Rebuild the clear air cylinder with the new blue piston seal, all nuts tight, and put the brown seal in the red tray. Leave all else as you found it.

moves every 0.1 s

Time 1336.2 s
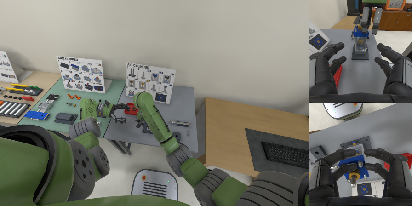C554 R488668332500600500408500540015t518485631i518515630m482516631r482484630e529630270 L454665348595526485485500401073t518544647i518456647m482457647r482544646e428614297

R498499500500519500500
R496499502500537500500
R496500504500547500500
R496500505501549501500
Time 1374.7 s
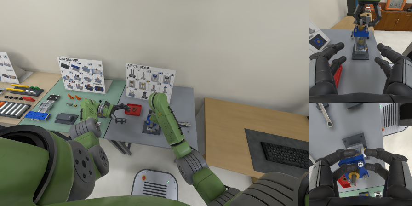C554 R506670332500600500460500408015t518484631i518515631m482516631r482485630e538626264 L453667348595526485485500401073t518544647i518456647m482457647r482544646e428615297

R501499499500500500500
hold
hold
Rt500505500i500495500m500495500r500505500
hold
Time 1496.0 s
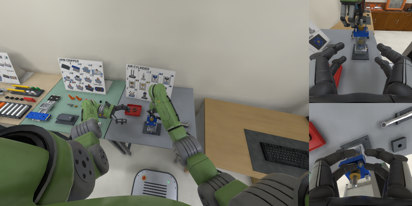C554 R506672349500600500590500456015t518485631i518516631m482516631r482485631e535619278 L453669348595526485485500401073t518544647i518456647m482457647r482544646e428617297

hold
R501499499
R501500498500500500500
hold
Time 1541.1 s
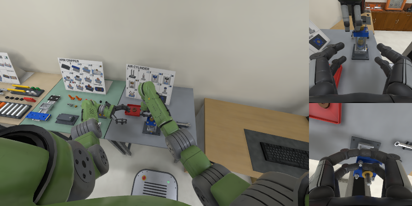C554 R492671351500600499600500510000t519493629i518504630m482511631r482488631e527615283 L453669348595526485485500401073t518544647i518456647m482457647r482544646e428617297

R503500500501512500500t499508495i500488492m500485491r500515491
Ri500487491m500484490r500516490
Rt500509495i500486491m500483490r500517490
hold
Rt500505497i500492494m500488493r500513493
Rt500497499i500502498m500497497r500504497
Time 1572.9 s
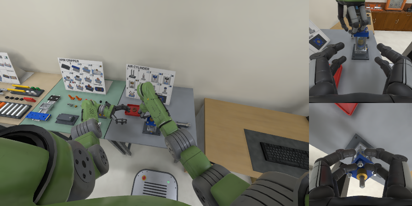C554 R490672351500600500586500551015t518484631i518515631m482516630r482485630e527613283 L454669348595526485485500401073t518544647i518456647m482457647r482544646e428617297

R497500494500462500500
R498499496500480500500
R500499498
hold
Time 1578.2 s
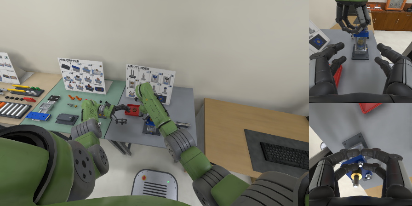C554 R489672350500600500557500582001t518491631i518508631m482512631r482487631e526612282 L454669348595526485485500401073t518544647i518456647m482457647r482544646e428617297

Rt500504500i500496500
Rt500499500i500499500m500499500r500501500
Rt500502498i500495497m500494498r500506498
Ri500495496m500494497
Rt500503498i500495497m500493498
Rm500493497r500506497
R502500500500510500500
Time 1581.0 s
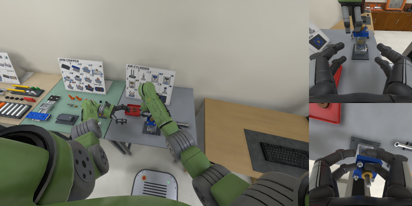C554 R492672351500600500598500518015t518484630i518516630m482516630r482484631e527615283 L454669348595526485485500401073t518544647i518456647m482457647r482544646e428617297

R493499497500452501500
R494499495500452501500
R496499494500452500500
R497500495500462500500
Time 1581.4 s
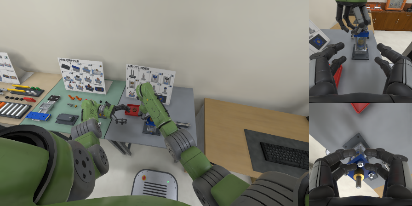C554 R489672350500600500565500576015t518484630i518516630m482516630r482484631e527613282 L454669348595526485485500401073t518544647i518456647m482457647r482544646e428617297

R499499497500480500500
hold
hold
hold
Rt500506500i500495500m500495500r500505500
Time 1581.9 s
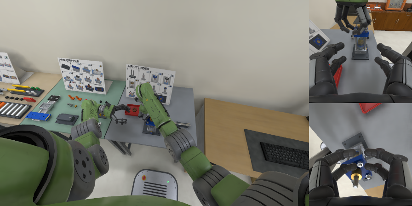C554 R489672350500600500557500582015t518484630i518515630m482516630r482484631e526612282 L454669348595526485485500401073t518544647i518456647m482457647r482544646e428617297

hold
R500499498m500495500r500505500
Rt500503500i500495500m500495500r500500499
Rt500503500i500495500m500499500
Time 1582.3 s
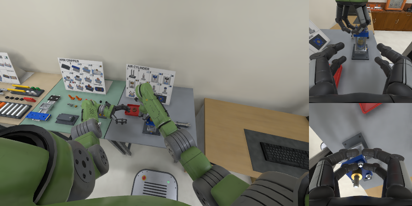C554 R489672350500600500557500582003t518491630i518510630m482512631r482487631e526612282 L454669348595526485485500401073t518544647i518456647m482457647r482544646e428617297

Rt500503500i500495500m500500499
Rt500503500i500495500m500500499
Rt500504500
Rt500502498i500495497m500494498r500505498
Rm500494497
Rt500502497i500494496m500493497r500506498
Rt500503498
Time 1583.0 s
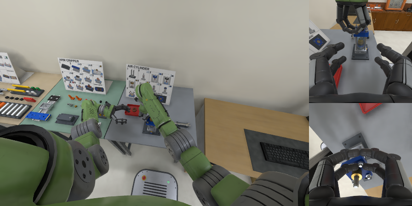C554 R489672350500600500557500582000t518493630i518505630m482512630r482488630e526612282 L454669348595526485485500401073t518544647i518456647m482457647r482544646e428617297

R502500500500510500500m500493497
R505500502500529500500t500504498i500494497m500492497r500507497
R507500503500543500500i500493496m500491496
R508500503501548500500t500505498m500490496r500508496
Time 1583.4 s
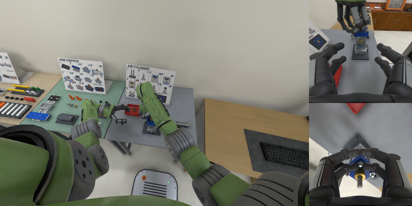C554 R490672351500600499582500558000t518493630i518505630m482511631r482488630e527613283 L454669348595526485485500401073t518544647i518456647m482457647r482544646e428617297

R508500502501549500500t500505497i500492495m500489495r500509495
R509500500501549500500i500491495m500489494r500510495
R507500500500538500500t500506496i500490494m500488493r500511494
R504500499500519500500m500488493r500512494
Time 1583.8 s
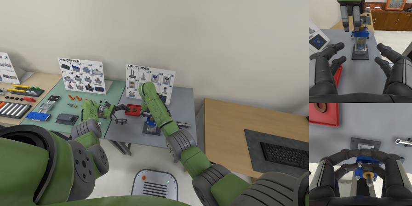C554 R492672352500600500600500497000t518494630i518505630m482511631r482487630e528616283 L454669348595526485485500401073t518544647i518456647m482457647r482544646e428617297

Rt500507496i500489493m500487493r500513493
Rt500507495i500488492m500486492r500514492
Rt500508495m500485491
R501500499500500500500t500506496i500490493m500487492r500513493
Rt500500498i500498497m500494496r500507496
Rt500493500i500507500m500502499r500500499
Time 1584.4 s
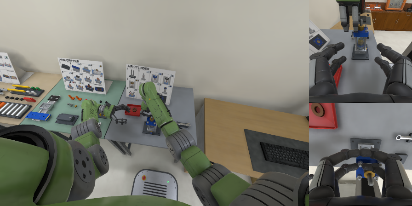C554 R493672352500600500600500492000t518493629i518505629m482511631r482487630e528616283 L454669348595526485485500401073t518544647i518456647m482457647r482544646e428617297

Rt500491501i500511501m500505500r500497500
Rm500505500
Rr500496501
Rm500501500r500499500
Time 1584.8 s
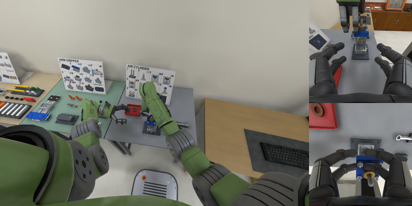C554 R493672351500600500600500492014t518485631i518515631m482516630r482484630e528616283 L454669348595526485485500401073t518544647i518456647m482457647r482544646e428617297

hold
R499499499500490500500
R496499498500471500500
R494499497501457500500
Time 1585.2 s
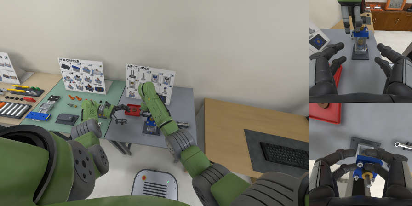C554 R491672351500600500598500518015t518484631i518516631m482516630r482484630e527615283 L454669348595526485485500401073t518544647i518456647m482457647r482544646e428617297

R494499496501452500500
R495499495500451500500
R495499494499451500500
R497499495500462501500
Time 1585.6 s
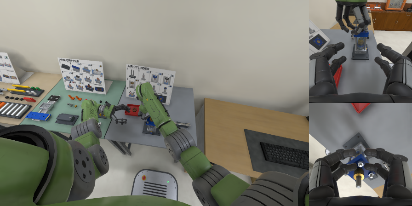C554 R489672350500600500570500572015t518484631i518516631m482516630r482484630e526613282 L454669348595526485485500401073t518544647i518456647m482457647r482544646e428617297

R499499497500481501500
hold
R501500498500500500500
hold
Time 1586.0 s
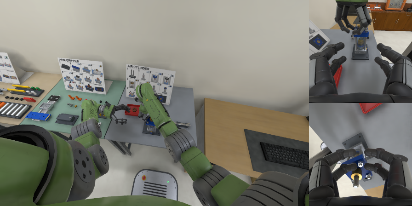C554 R489672350500600500557500582015t518484631i518516631m482516630r482484630e526613282 L454669348595526485485500401073t518544647i518456647m482457647r482544646e428617297

R500499499
Rt500506500i500495500m500495500r500505500
hold
Ri500495500m500495500
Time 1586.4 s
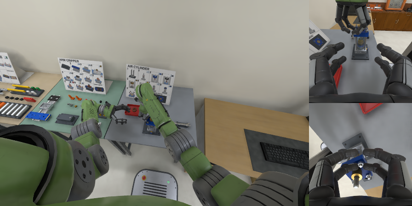C554 R488672350500600500557500582006t518490631i518512631m482512631r482488630e526613282 L454669348595526485485500401073t518544647i518456647m482457647r482544646e428617297

Rt500503500i500495500m500499500
Rt500503500i500495500m500500499r500499500
Rt500503500i500495500
Rt500504500i500495500
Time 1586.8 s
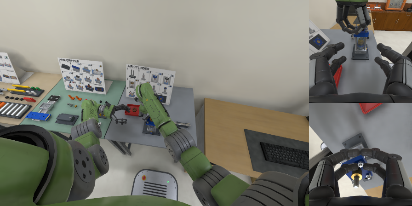C554 R488672350500600500557500582000t518493631i518507631m482512630r482487631e526613282 L454669348595526485485500401073t518544647i518456647m482457647r482544646e428617297

Rt500501499i500497498m500497499r500503499
Rt500502497i500495496m500494497r500507497
Rt500503497i500494496m500494498
Rt500503498i500495497m500494498
Ri500495497m500493497r500507497
R503500500500510500500t500504498i500494497m500492497r500508496
R505500502500529500500i500493496m500491496r500509496
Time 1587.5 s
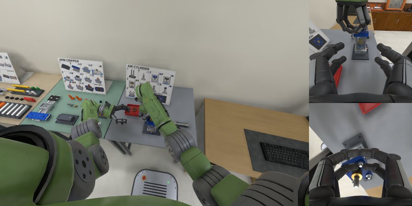C554 R489672350500600500561500579000t518493630i518505630m482512630r482488631e526613282 L454669348595526485485500401073t518544647i518456647m482457647r482544646e428617297

R507500503500543500500t500505497r500510495
R508500502500548500500i500492495m500490495
R508500501500548500500t500506497i500491495m500489494r500511494
R509500500500549500500t500506496i500490494r500512493
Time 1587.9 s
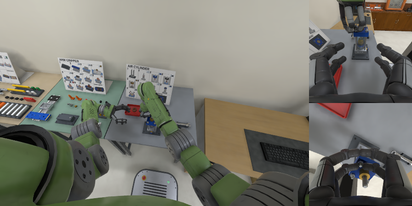C554 R491672351500600500596500527000t518494630i518505630m482512631r482488631e527614283 L454669348595526485485500401073t518544647i518456647m482457647r482544646e428617297

R508500499501538500500m500488493r500513493
R505500499501520500500t500507495i500489493m500487492r500514492
Ri500488493m500486492r500515492
Rt500508495i500488492m500486491r500515491
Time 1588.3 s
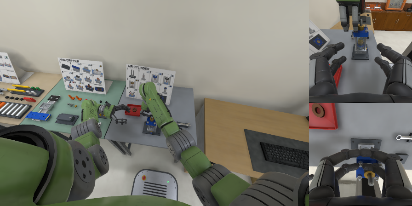C554 R493672352500600500600500491000t518494629i518505629m482511630r482488631e528616283 L454669348595526485485500401073t518544647i518456647m482457647r482544646e428617297

Ri500487492m500485491r500516491
Rt500507496i500489493m500486492r500515492
Rt500500498i500498497m500493496r500508495
Rt500493500i500507500m500501499r500500499
Rt500491501i500511501m500504500r500497500
R501500499m500505500r500497500
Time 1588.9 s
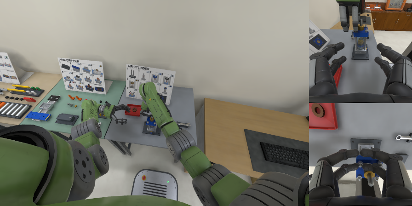C554 R493672352500600500600500491001t518490629i518507629m482511630r482487630e528616283 L454669348595526485485500401073t518544647i518456647m482457647r482544646e428617297

Rr500496500
hold
Rr500499500
R499499498500489500500r500501500
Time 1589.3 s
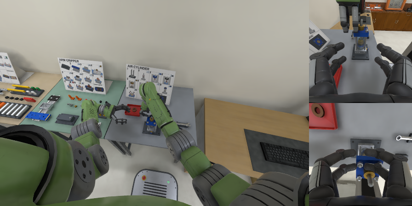C554 R493672352500600500600500492015t518485631i518515630m482515630r482483630e528616283 L454669348595526485485500401073t518544647i518456647m482457647r482544646e428617297

R496499498500471500500
R494499498500457500500
R494498497500452500500
R495499495500451500500
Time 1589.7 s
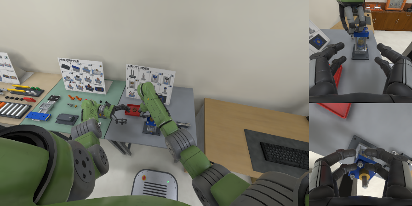C554 R490672351500600500590500543015t518484631i518516630m482516630r482485630e527614283 L454669348595526485485500401073t518544647i518456647m482457647r482544646e428617297

R495499494500451500500
R496500494500462500500
R498499496500481501500
R500499498500495501500
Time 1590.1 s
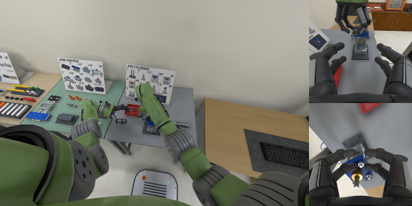C554 R489672350500600500558500582015t518484631i518516630m482516630r482485630e526613282 L454669348595526485485500401073t518544647i518456647m482457647r482544646e428617297

hold
hold
Rt500505500i500495500m500495500r500504500
R502499499
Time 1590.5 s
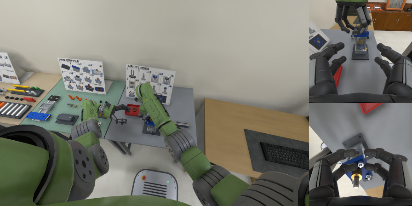C554 R488672350500600500557500582013t518485631i518515630m482515630r482485630e526613282 L454669348595526485485500401073t518544647i518456647m482457647r482544646e428617297

Ri500495500r500505500
Rt500503500i500495500m500495500r500505500
Rt500503500i500495500m500500501r500499500
Rt500503500i500495500r500499500
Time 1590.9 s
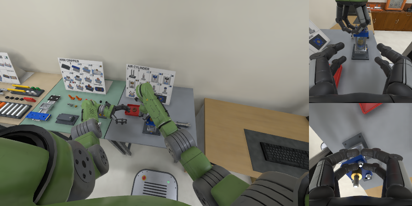C554 R489672350500600500557500582000t518491631i518508631m482512631r482487631e526613282 L454669348595526485485500401073t518544647i518456647m482457647r482544646e428617297

Rt500504500i500496500m500500499
Rt500504500i500497500
Rt500501499i500497498m500496498r500504498
Rt500501497i500495496m500494497r500506497
Rt500502497i500493496m500493497r500507497
Rt500503498i500494497
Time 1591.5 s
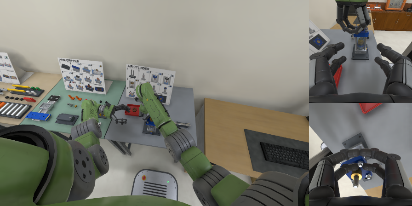C554 R489672350500600500557500582000t518493630i518505630m482511630r482487630e526613282 L454669348595526485485500401073t518544647i518456647m482457647r482544646e428617297

R502499500500510500500m500493497r500507497
R504500502500529500500t500504498i500494497m500492497r500508497
R506500503500543500500i500493496m500491496r500509496
R507500503501548500500t500505497i500492495m500490495r500510495
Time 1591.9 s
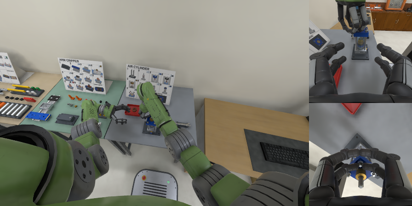C554 R490672351500600500586500551000t518493630i518504630m482511631r482488631e527613283 L454669348595526485485500401073t518544647i518456647m482457647r482544646e428617297

R508500502501549500500m500489495
R508500501500549500500t500506497i500491495m500488494r500511494
R507500500500538500500t500506496i500490494m500488493r500512493
R504500500500519500500t500507496m500487493r500513493
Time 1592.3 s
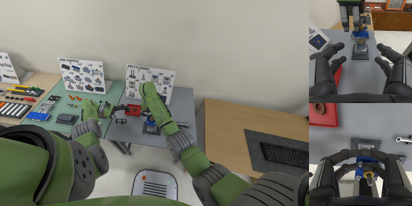C554 R493672352500600500600500493000t518493630i518504630m482511631r482487631e528616283 L454669348595526485485500401073t518544647i518456647m482457647r482544646e428617297

Ri500489492m500486492r500514492
Rt500508495i500488492
Ri500487492m500485491r500515491
Rt500506495i500489493m500486492r500514492
Rt500500498i500498497m500493496r500507496
Rt500494500i500508500m500501499r500500499
Rt500492501i500512501m500505500r500497500
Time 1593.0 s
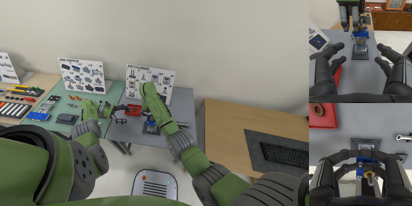C554 R493672352500600500600500492000t518492629i518504629m482511631r482487631e528616283 L454669348595526485485500401073t518544647i518456647m482457647r482544646e428617297

Ri500510502
R501500499500500500500t500496501r500496500
R501499498r500499500
hold
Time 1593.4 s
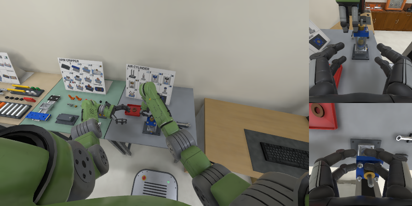C554 R493672352500600500600500492014t518485631i518515631m482515631r482484630e528616283 L454669348595526485485500401073t518544647i518456647m482457647r482544646e428617297

R499499497501489500500
R496499497501471500500
R494500497500457500500
R494499497500452500500
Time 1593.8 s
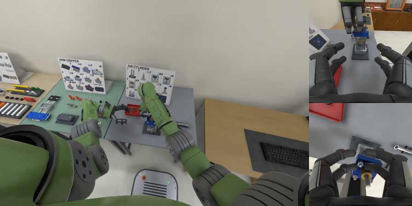C554 R491672351500600500596500527015t518484631i518515631m482516631r482485630e527615283 L454669348595526485485500401073t518544647i518456647m482457647r482544646e428617297

R494499496500451500500
R495499494500452500500
R497499494500462500500
R499499496500480500500
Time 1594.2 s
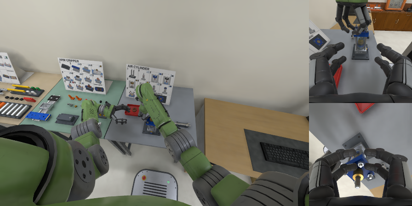C554 R489672350500600500565500576015t518484631i518515631m482516631r482485630e526613282 L454669348595526485485500401073t518544647i518456647m482457647r482544646e428617297

hold
hold
hold
Rt500506500i500495500m500495500r500505500
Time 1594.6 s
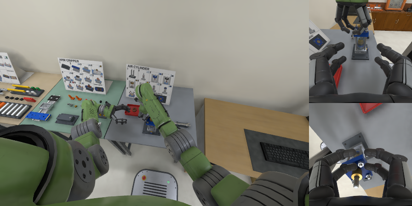C554 R489672349500600500557500582014t518485631i518515631m482516631r482485630e526613282 L454669348595526485485500401073t518544647i518456647m482457647r482544646e428617297

R501499499
Ri500495500m500495500r500505500
Rt500504500i500495500r500501500
Ri500495500m500500499r500500499
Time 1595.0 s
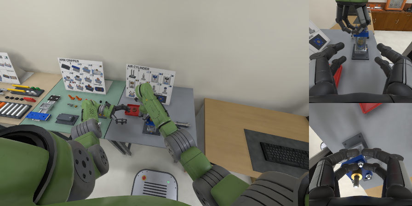C554 R489672350500600500557500582001t518491631i518509631m482512631r482488631e526613282 L454669348595526485485500401073t518544647i518456647m482457647r482544646e428617297

Rt500503500i500495500m500500499
Rt500504500i500496500
Rt500501498i500496497m500495498r500505498
Rt500502497i500495496m500493497r500506497
Rt500502497i500494496m500493497r500507498
Rm500493497
Rt500503499i500494497m500492497r500508497
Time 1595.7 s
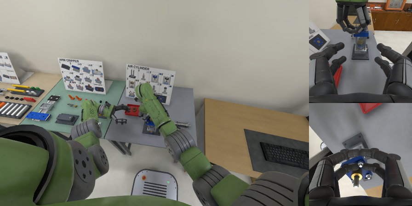C554 R489672350500600500557500582000t518493630i518505630m482512631r482488630e526612282 L454669348595526485485500401073t518544647i518456647m482457647r482544646e428617297

R503500500500510500500t500504498m500491496r500508496
R505500502500529500500i500493496m500490495r500509495
R507501503500543500500t500505498i500492496m500489495r500510495
R508501503501548500500t500505497i500492495m500489494r500511494
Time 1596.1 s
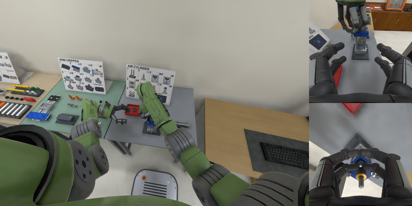C554 R490672351500600500586500551000t518493630i518505630m482512631r482488631e527613283 L454669348595526485485500401073t518544647i518456647m482457647r482544646e428617297

R508500502501549500500t500506497i500491495m500488494r500512494
R509500501500549500500t500506496i500490494m500487493r500513493
R508501500500539500500i500489493m500486492
R505501499501520500500t500507496r500514492
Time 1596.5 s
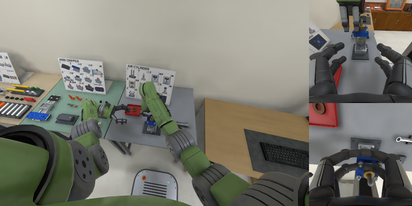C554 R493672352500600500600500493000t518494630i518505630m482511631r482488631e528616283 L454669348595526485485500401073t518544647i518456647m482457647r482544646e428617297

Rt500508495i500488492m500485491r500515491
Ri500487491m500484490r500516490
Rt500509494i500486491r500517490
Rt500507495i500489492m500485491r500515491
Rt500500498i500497496m500492495r500508495
Rt500493500i500507500m500501499r500500499
Rt500491501i500511501m500504500r500497500
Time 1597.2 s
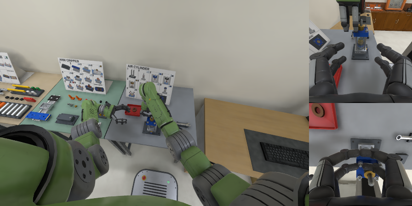C554 R493672352500600500600500491000t518492629i518506629m482511630r482488630e528616283 L454669348595526485485500401073t518544647i518456647m482457647r482544646e428617297

Rm500505500r500496500
hold
R501499499m500502500
hold
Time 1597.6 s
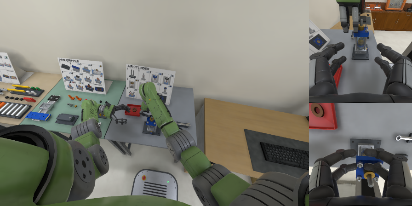C554 R493672351500600500600500492014t518485630i518515630m482515630r482484630e528616283 L454669348595526485485500401073t518544647i518456647m482457647r482544646e428617297

R499499498500489500500r500501500
R496499498500471500500r500501500
R494499497500457500500m500501501
R494498497500452500500
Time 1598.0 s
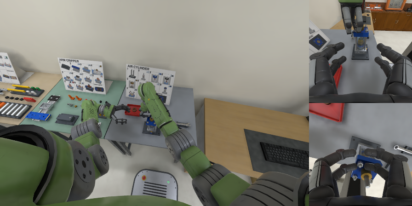C554 R491672351500600500596500527015t518485630i518516630m482516630r482485630e527615283 L454669348595526485485500401073t518544647i518456647m482457647r482544646e428617297

R494499495500452500500
R495499494500452501500
R497499494500462501500
R499499497500480500500
